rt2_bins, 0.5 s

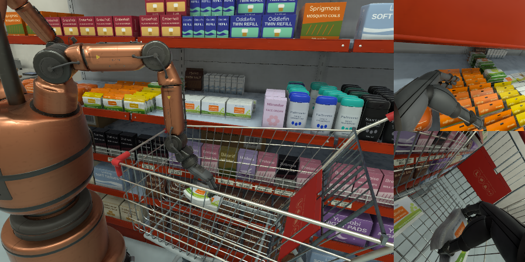R 126 -651 686, -1 -1 -100, -11 -99 2, 65, tips 13 -4 104, 17 73 106, 3 74 105, -10 70 102. L 480 58 1060, -4 -82 -57, -98 -8 17, 81, tips 13 10 103, 18 -89 104, 3 -89 105, -11 -90 102. Camera -588 -862 1243, 87 29 -39, 32 -95 0

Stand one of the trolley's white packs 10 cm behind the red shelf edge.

0 151 119 220 126 90 131 57 128 128 128 128 128 128 128 128 128 128 128 128 128 128 128 128 128 128 0 128 128 128 128 128 128 128 128 128 128 128 128
